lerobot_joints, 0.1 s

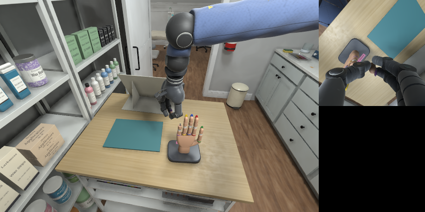R joints 116 31 -104 124 -76 11 151, 646 -69 1133, 14 3 -99, 85 52 14, 5, tips 0 -13 176, 15 9 175, -15 19 179. Torso joints 740. Camera 144 -8 1569, 79 -2 -62, -3 -100 0
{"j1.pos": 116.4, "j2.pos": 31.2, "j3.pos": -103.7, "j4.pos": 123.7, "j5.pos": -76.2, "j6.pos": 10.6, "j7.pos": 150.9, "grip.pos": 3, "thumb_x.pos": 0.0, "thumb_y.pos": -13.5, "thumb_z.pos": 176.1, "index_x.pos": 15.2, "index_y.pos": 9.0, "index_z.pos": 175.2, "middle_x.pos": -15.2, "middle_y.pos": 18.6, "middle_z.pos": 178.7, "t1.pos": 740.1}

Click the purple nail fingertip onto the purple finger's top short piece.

{"j1.pos": 122.2, "j2.pos": 31.9, "j3.pos": -107.9, "j4.pos": 126.8, "j5.pos": -74.6, "j6.pos": 13.7, "j7.pos": 166.2, "grip.pos": 0, "thumb_x.pos": 0.0, "thumb_y.pos": -8.5, "thumb_z.pos": 174.1, "index_x.pos": 15.2, "index_y.pos": 9.7, "index_z.pos": 175.4, "middle_x.pos": -15.2, "middle_y.pos": 6.6, "middle_z.pos": 174.7, "t1.pos": 739.7}
